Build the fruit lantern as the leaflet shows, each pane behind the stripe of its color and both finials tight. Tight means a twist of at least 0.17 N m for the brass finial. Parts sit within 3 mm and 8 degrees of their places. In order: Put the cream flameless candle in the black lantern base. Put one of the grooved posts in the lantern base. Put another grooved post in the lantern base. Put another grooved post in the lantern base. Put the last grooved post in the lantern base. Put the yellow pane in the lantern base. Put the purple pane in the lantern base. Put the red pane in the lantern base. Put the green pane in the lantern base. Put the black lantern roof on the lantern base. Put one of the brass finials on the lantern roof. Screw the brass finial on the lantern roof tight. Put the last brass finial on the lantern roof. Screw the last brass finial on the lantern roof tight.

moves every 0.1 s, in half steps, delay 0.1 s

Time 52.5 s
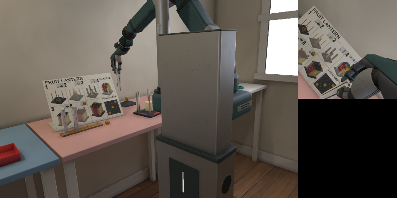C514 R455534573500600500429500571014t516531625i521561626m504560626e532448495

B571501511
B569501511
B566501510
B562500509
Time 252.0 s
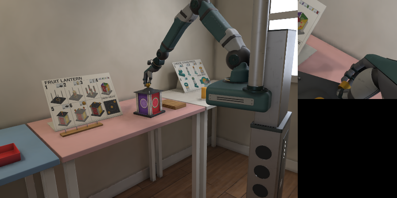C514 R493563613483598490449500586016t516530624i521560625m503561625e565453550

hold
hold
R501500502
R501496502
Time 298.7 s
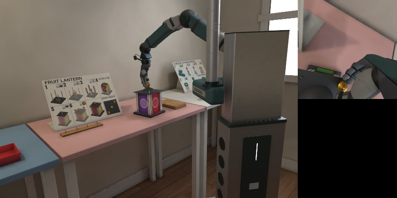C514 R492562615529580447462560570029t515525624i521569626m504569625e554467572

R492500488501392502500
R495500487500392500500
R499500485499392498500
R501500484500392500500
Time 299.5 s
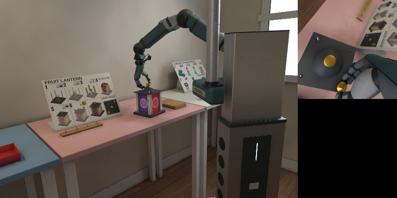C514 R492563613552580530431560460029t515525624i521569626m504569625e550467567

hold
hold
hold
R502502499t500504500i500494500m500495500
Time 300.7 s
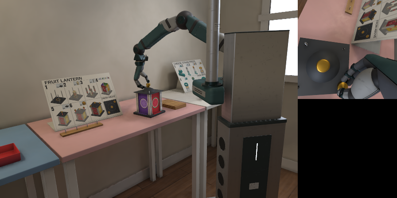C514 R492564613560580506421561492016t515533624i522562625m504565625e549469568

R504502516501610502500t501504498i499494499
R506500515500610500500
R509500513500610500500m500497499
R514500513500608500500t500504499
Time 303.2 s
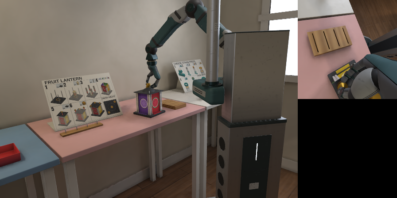C514 R496563614444580520575560473014t516534624i522561626m504564625e561455563

R498494510500424500500t500494500i500505500m500505500
R498496513500408500500t500494500i499507499
R496498513500404500500t499495501i499506499m500502500
R495500512500404500500i500503500
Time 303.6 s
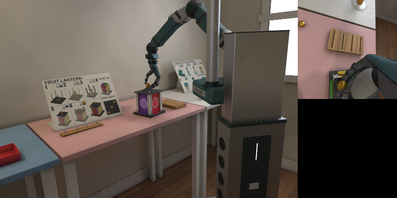C514 R495562614441580489579560515025t516528624i521568625m504569625e562455565

R492500511501404502500
R491500509501402502500t500499500
R488500508500400500500i500499500
R487500505500400500500
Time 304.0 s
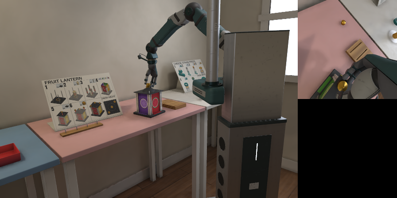C514 R494562615463580452549560563029t515525624i521569625m504569625e561459569

R486500503500398500500
R487500500500396500500
R487500498501396502500
R487500493501394502500
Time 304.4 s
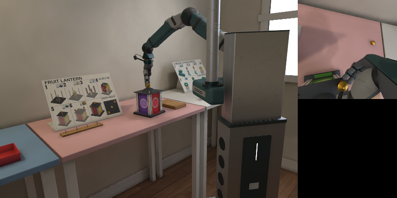C514 R493562615506580440492560579029t515525624i521569625m504569625e557464572

R488500490500394500500
R490500489500392500500
R492500488500392500500
R494498488500392500500
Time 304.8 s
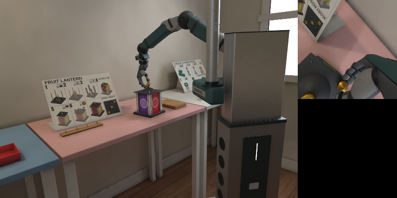C514 R492562614547580462438560550029t515525624i521569625m504569625e552468572

R499500485500392500500
R501500484500390500500
R503500485500390500500
R506502486500392500500
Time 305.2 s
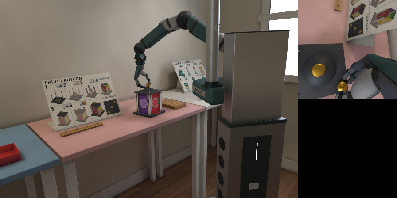C514 R492562613560580508421560490029t515525624i521569625m504569625e550468569

R508504489500400500500
R506504495499438498500
R502502499500478500500
hold
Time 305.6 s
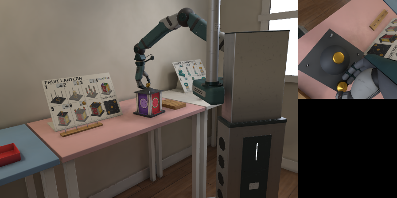C514 R493563612546580539439560448029t515525624i521569625m504569625e551465566

R500500500500500500500
hold
Rt500505500i500495500m500495500
hold
R502502499500502500500t500505500i500495500m500495500
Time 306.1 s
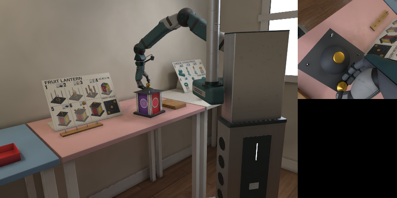C514 R492563612545580539439560448024t515527624i521566625m504567625e550465566

Rt500504500i500495500m500495500
R501502502500510500500t500504500i500495500m500495500
R497500506500544500500t500504500i500495500m499500500
R495500512500582500500t500500499i500498500m500499500
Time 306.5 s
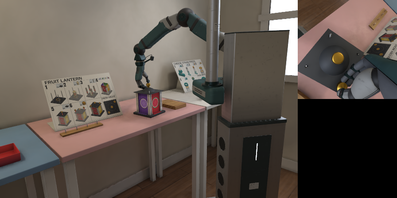C514 R492564612548580536436560452015t515532625i521561626m504563626e550466566

R495500516500602500500t500504499i499497499m500497499
R498502517500608500500t501506498i499496498m500496498
R503502519500610500500
R507502517500612500500
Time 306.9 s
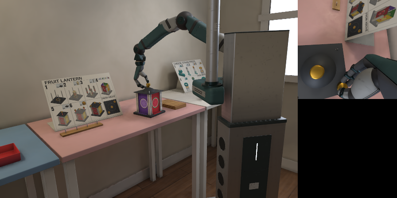C514 R492564613560580494421560508013t515533624i521559625m504563626e550469569

R508500516500612500500
R512500514500610500500
R515500512500610500500
R518500509500610500500
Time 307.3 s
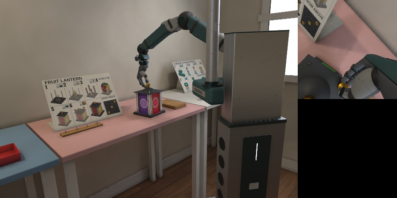C514 R492564615532580449458560568013t515534624i521560625m504564625e553468573

R518500504500608500500
R519502502500606500500
R519502497499604498500
R517500493499604498500
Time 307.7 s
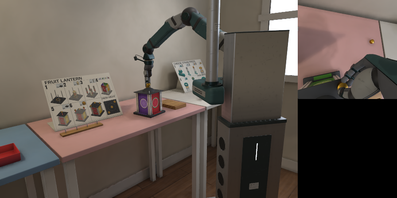C514 R493564616492580441511560579013t516534624i521560625m504563625e557464572

R516502492499602498500
R514502488500602500500
R511500487500600500500
R508502485499598498500
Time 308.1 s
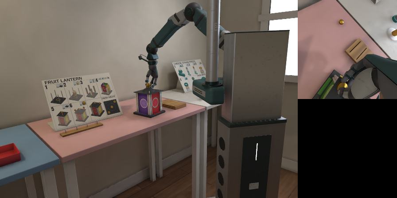C514 R495564615453580462562560551013t516534624i521560625m503563625e561459569

R505502484499596498500
R502500483499596498500
R500500482500596500500
R498502483500588500500
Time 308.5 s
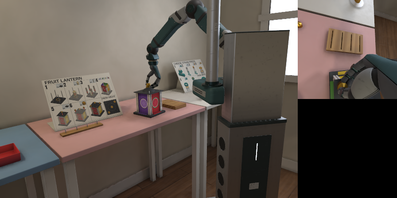C514 R496564614440580507579560490013t516534624i521560625m503563625e562455564

R497502490500556500500
hold
hold
R497502499500500500500
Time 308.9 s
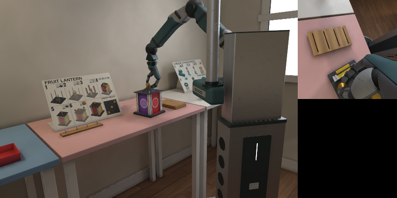C514 R496564613444580522575560471012t516534624i521560625m503563625e561455563

hold
R497500499t499503499i500497499m501498499
R496498500500498500500t500501500i500499500m500499500
R496494500500490500500t500499500i500501500m500501500
R498494505500458500500t500497500i500503500m500503500
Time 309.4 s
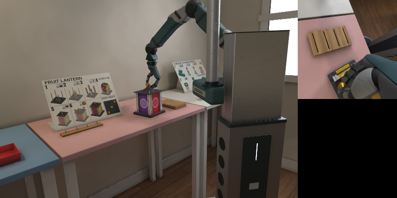C514 R496563613444580521575560472013t516534624i521561625m504564625e561455563

R498494510500424500500t500494500i500504500m500505500
R498496513500408500500t500493500i500506499
R496498513500406500500t499494500i500506499
R495500512500404500500i500504500
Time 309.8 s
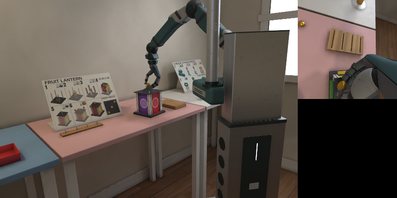C514 R495562614441580489579560515025t516528624i521567625m504568625e562455565

R493500513501402502500t499498501i500501501
R492500511501402502500
R490500507500402500500
R487500505500400500500
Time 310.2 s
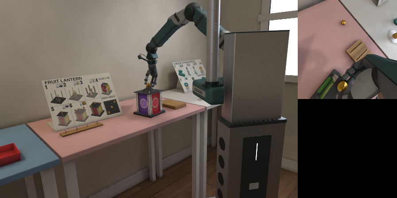C514 R494562615463580452549560563029t515525625i521570626m504569625e561459569

R486500503500398500500
R486500498500396500500
R487500496501396502500
R487500493501394502500
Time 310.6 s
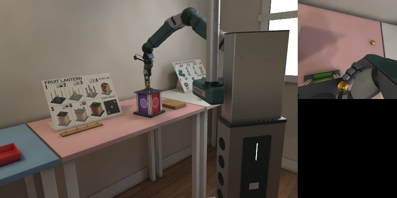C514 R493562615506580440493560579029t515525625i521569626m504569625e557464572

R487500493500392500500
R489498492500392500500
R492500488500392500500
R494500485500392500500
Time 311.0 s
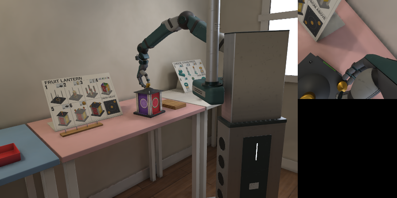C514 R492562615547580462438560550029t515525625i521569626m504569625e552468572

R499500485500392500500
R502500486500392500500
R503500485500392500500
R506502486500392500500
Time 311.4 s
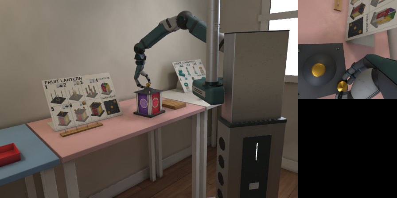C514 R492563613560580508421560490029t515525625i521569626m504569625e550469569

R508504489500400500500
R506504495499436498500
hold
R500500500500496500500
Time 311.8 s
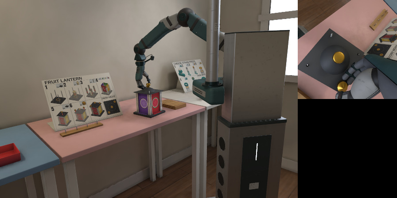C514 R493563612546580539440560448029t515525625i521569626m504569625e550466566

hold
hold
R501502497t500507500i500493500m500494500
R501502497500502500500
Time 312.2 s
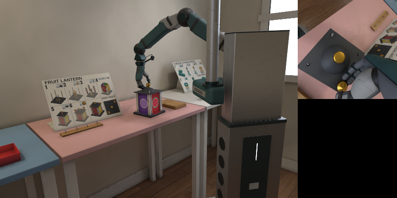C514 R493563612545580539440560448029t515525625i521569626m504569625e551465566

Rt500506500i500493500m500494500
R500500500500510500500t500506500i500493500m500494500
R496500505500544500500t500505500i500493500m501499500
R495500512500582500500t500506499i500494499
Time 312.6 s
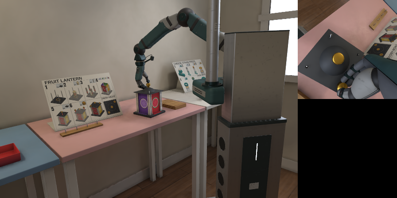C514 R492563612551580533433560457013t515533625i522559626m504563626e550466566

R495500516500604500500i499496498m500496498
R498502517500610500500t501507497i499494497m500494498
R501502520500610500500t501507497m500493498
R505500518500610500500
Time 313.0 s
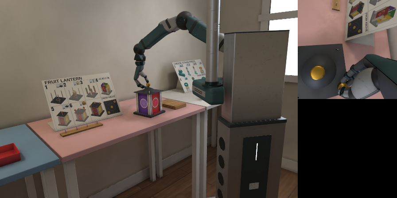C514 R492563613560580494421560508011t515535624i521558625m504563626e550469569

R511500517500610500500
R514500513500610500500t500504499i500496499m500494498
R517502511500610500500
R520502508500610500500
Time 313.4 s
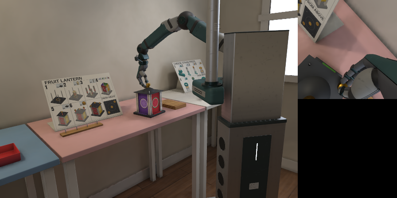C514 R492563615532580449457560568010t516536624i522558625m504563626e553468572

R520500503499608498500t500505499m500495499
R521502498499608498500
R521502496499606498500
R520502492499604498500
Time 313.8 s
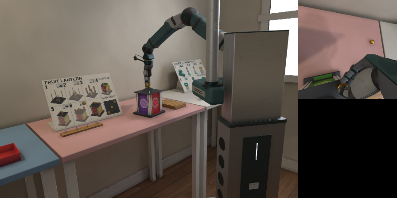C514 R493563616492580441511560579009t517537624i522558626m504564626e557464572

R519502488499602498500
R515502485499600498500
R511502483499600498500t498503499i499495498m501495498
R508502480500598500500
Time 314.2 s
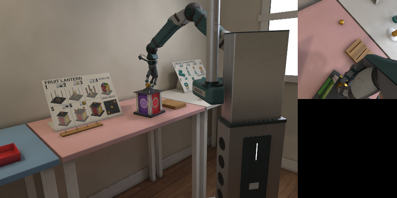C514 R495563615450580466566560545009t517537624i522558626m504564627e561458568

R505502479500596500500
R501502479499596498500
R499502480499596498500
R495502482499588498500
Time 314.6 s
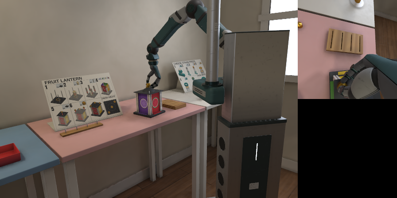C514 R496563614440580502580560498010t517537624i522559626m504564626e562455565

R495502487500556500500
hold
hold
hold
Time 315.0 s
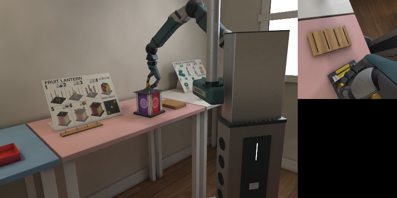C514 R496563613444580522575560471010t517536624i521558625m504563626e561455563

R495500498t498502499i500497499m500498499
R494498501500490500500t500501500i500500501m500500501
R494496505500458500500t500498500i500502500m500502500
R494496510500424500500t500495500i500503499m500504499
R493500513500408500500t499490501i499509499m500508499
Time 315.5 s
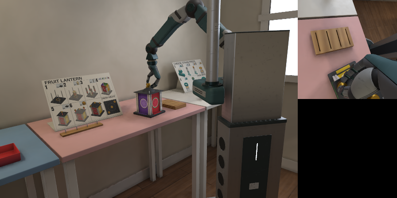C514 R496563614442580514578560481012t518536624i522561627m504565627e561455563

R494500514500404500500t498491501i499508499m500505500
R493500513500404500500i499506499m500501499
R492500511501404502500i500501500
R491500509501402502500i500499500
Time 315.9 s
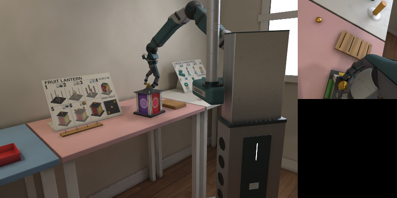C514 R494563615449580469569560541029t516526625i521571625m504570625e561458568

R490500507500400500500
R488500506500398500500t499499499i500499500
R486500503500398500500
R487500500500398500500
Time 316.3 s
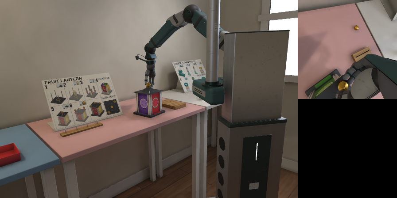C514 R494563615478580444530560574029t516526625i521570625m504569625e559462571

R486500498501396502500
R486500494501394502500
R488500490500392500500
R492500488500392500500
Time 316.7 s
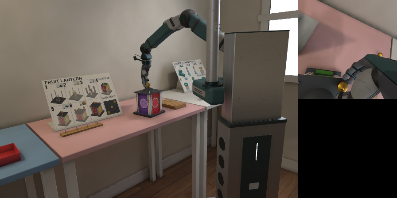C514 R492563615523580444469560574029t515525624i521569625m504569625e554467573

R494500488500392500500
R494500485500392500500
R497500486500392500500
R502500486500392500500
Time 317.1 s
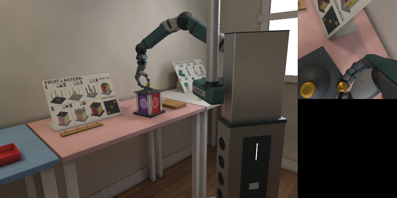C514 R492563614558580484423560522029t515525624i521569625m504569625e550469570

R504500487500392500500
R506502486500392500500
R507504487500400500500
R507504492499436498500
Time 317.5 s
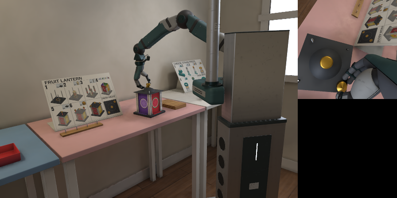C514 R492563613552580530431560460029t515525624i521569625m504569625e550466566

R504502498
hold
Rt500500501
Rt500503501i500496501m500496501
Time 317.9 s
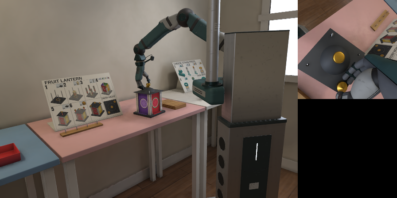C514 R492564612546580539440560448029t515525624i521569625m504568625e550466566

R503502501t500504500i500496500
R503502501500502500500t500506500i500494500m500496500
Rt500505500i500493500m500495500
R501500502500510500500t500504500m500499500
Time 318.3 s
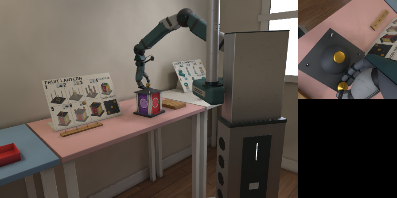C514 R493564612546580539439560448020t515529624i521564626m504565626e550466566

R497500506500544500500t500505500i500499500
R495500512500582500500t500505500
R495502516500602500500t500501500i500496499m500498499
R498502517500608500500t501504498i500492498m500496498
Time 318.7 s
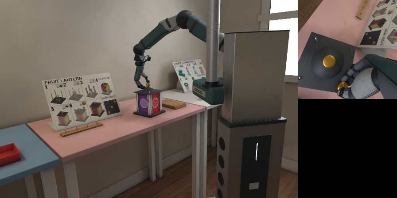C514 R492564613558580517424560476016t515533625i521563626m504565626e550468568

R500502518501610502500t501506498
R505500518501610502500m500496499
R508500516500610500500t501507498
R512500514500610500500
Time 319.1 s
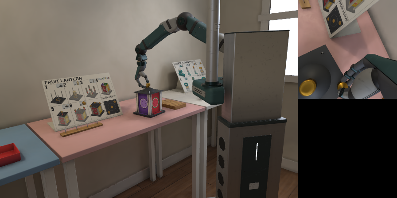C514 R492564614553580471430560539015t515533624i522560626m504564625e550470571

R515500512500610500500
R515500508500608500500
R518500504500608500500
R519500502500608500500
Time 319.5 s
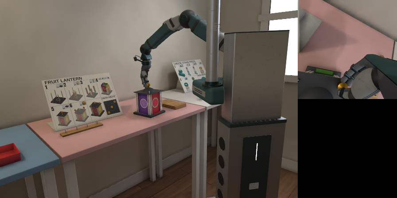C514 R493564615515580442480560577014t515533624i522560626m504564625e554467573

R518500500500604500500
R516500496499602498500
R514500493499602498500
R513500491500600500500
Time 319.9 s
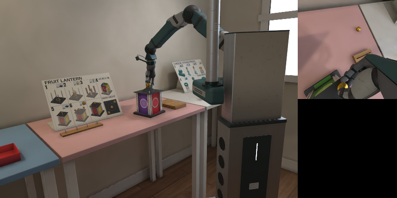C514 R494564616470580448540560569014t515533624i522560626m504564626e559461571

R511502487500598500500
R509502486499598498500
R505500484499596498500
R502500483499596498500
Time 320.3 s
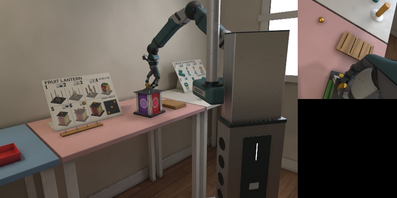C514 R495564615441580486578560518014t515533624i522559625m504564626e562456566

R501502484500594500500
R499502485500588500500
R496502488500556500500
Rt500503499
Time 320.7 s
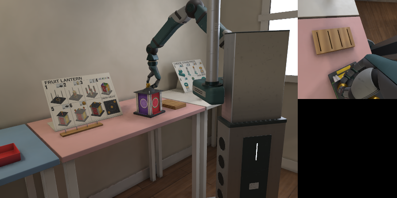C514 R496564614444580521575560472008t516537623i522557625m504563625e561455563

hold
hold
R494496497500496500500t500501500i499499499m500498499
R493492495500488500500t499496501i499504500m500501500
R494492501500456500500t499490501i500509500m500504500
